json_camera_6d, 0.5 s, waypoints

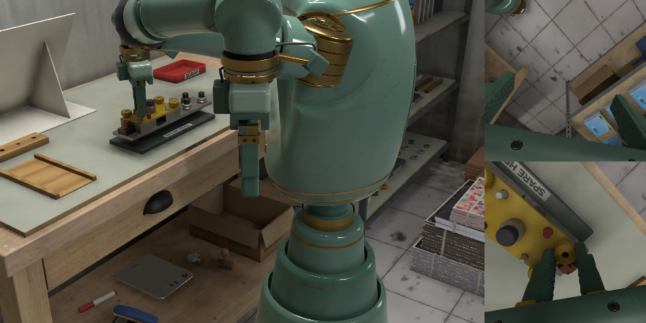R -238 -124 1472, 1 90 44, 35 41 -84, 23. L 10 5 824, 1 90 43, -2 43 -90, 110. Base. Camera 638, -1 -90 -43
{"right": {"position": [-0.238, -0.124, 1.472], "rotation": [0.937, -0.164, 0.310, 0.350, 0.405, -0.844], "gripper": 0.023}, "left": {"position": [0.010, 0.005, 0.824], "rotation": [1.000, -0.002, -0.018, -0.015, 0.435, -0.901], "gripper": 0.110}, "base": [0.000, 0.000, 0.000]}

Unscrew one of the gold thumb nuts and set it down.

{"right": {"position": [-0.261, -0.124, 1.425], "rotation": [0.884, 0.193, -0.425, -0.467, 0.387, -0.795], "gripper": 0.013}, "left": {"position": [0.011, 0.005, 0.823], "rotation": [1.000, -0.002, -0.018, -0.015, 0.435, -0.900], "gripper": 0.110}, "base": [0.000, 0.000, 0.001]}
